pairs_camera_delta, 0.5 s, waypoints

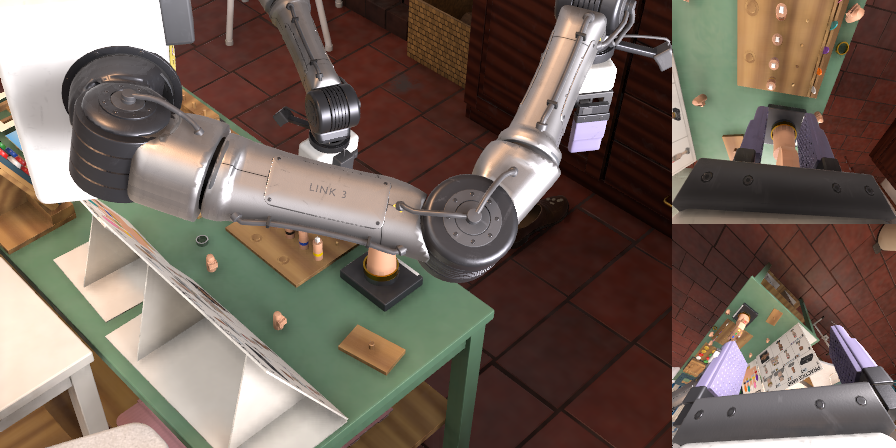R 302 -138 1275, 2 72 69, 14 69 -71, 94. L -19 -77 1754, -8 64 76, 73 -48 48, 36. Camera 1350, -2 -72 -69

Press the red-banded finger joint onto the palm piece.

R: position x=+0 y=+0 z=+0 | L: position x=-92 y=+37 z=+126 rotation rx=+4.9 ry=-3.7 rz=+3.4
